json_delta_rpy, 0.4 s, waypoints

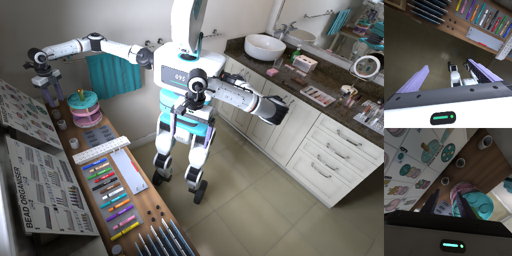R 349 -628 189, -1 2 -100, -100 -7 0, 54. L 407 169 354, 0 0 -100, 0 -100 0, 128. Base. Camera 969 349 961, -70 -22 -68, -39 92 10

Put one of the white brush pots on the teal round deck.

{"right": {"position": {"x": 16.9, "y": -9.9, "z": -123.2}, "rotation": {"roll": -0.8, "pitch": -0.4, "yaw": 25.3}}, "left": {"position": {"x": 0.0, "y": 0.0, "z": -0.1}, "rotation": {"roll": 0.0, "pitch": 0.1, "yaw": 0.0}}, "base": {"forward": 0.2, "left": 0.1, "turn_left": 0.0}}
